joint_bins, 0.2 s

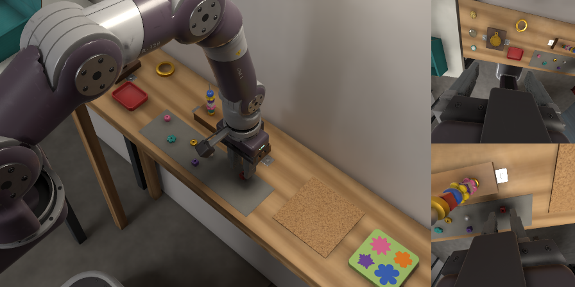R joints 5 64 19 82 -1 15 -5, 468 -227 47, 0 0 -100, 1 -100 0, 28. L joints 0 35 15 93 0 38 0, 490 187 258, 0 0 -100, 0 -100 0, 94. Torso joints 908. Base. Camera -2 -655 976, 41 44 -80, 69 -72 -5

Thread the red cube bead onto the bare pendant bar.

127 135 127 122 128 128 130 77 128 128 128 128 128 128 128 255 128 128 128 128
